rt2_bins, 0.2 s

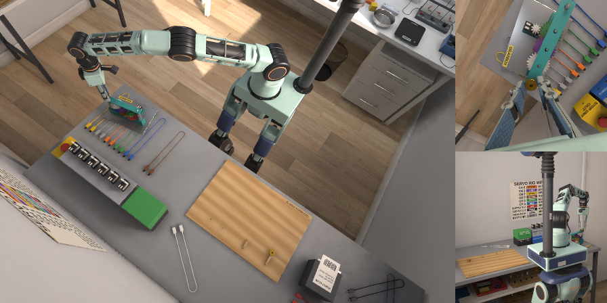R 442 -542 147, 0 0 -100, 63 77 0, 26. Base. Camera 781 187 1173, -39 -14 -91, -56 82 11

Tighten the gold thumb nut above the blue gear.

0 128 128 128 128 128 129 238 128 128 128
